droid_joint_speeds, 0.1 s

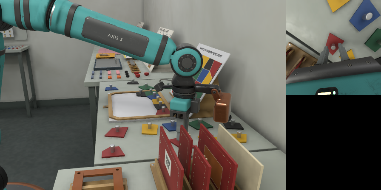R joints -6 10 99 0 71 21, 744 71 33, 0 0 -100, 26 97 0, 32. Camera 744 -624 383, -16 94 -31, 99 17 -1

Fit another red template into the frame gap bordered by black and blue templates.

[0.00, 0.00, 0.00, 0.00, 0.00, 0.00, 0.71]
